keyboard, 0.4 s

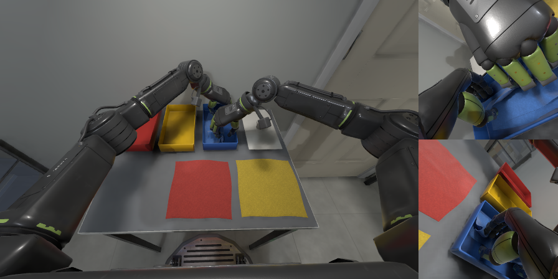R 56 447 392, 0 99 11, -100 1 -2, 24, tips 15 27 124, 21 67 126, 4 66 125, -13 67 122, -28 69 109. L 42 446 509, -1 98 19, -100 0 -3, 28, tips 15 -25 124, 21 -69 125, 4 -68 125, -12 -69 121, -28 -71 109. Base. Camera 487, 0 77 63, 100 0 0

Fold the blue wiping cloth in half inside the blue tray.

R> d3 r5 w1 k1 j1 x1 L> d5 r5 s1 e1
